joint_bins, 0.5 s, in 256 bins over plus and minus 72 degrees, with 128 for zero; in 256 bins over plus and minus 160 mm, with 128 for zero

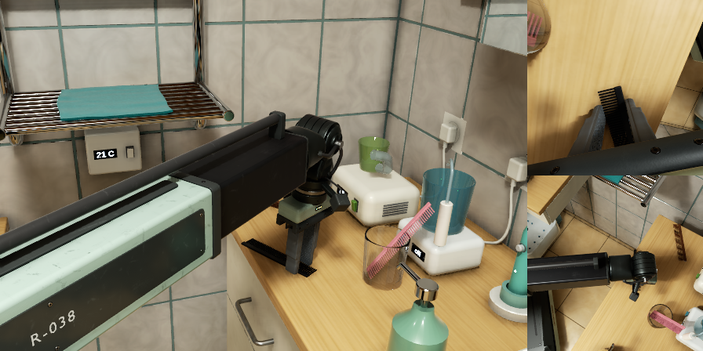R joints 8 204 5 -89 -81, 774 -78 14, 3 8 -100, -96 30 0, 31. Torso joints 610. Camera -60 -388 584, 83 39 -41, 43 -90 3

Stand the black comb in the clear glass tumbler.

136 117 152 134 120 58 128
